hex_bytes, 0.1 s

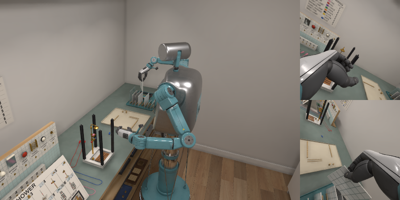R -28 807 1983, -5 100 -1, -94 -5 -33, 0, tips 15 40 124, 17 53 125, 4 53 124. L -121 844 1215, -4 26 97, 100 0 4, 31, tips 15 -23 125, 21 -70 125, 4 -70 125. Base. Camera 1125, 3 46 89, 100 -6 0

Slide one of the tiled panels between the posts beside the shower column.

8358217C57F9805759FFF800800800800800800800800800800800800800800800AD0800800800800800800800800800800800800
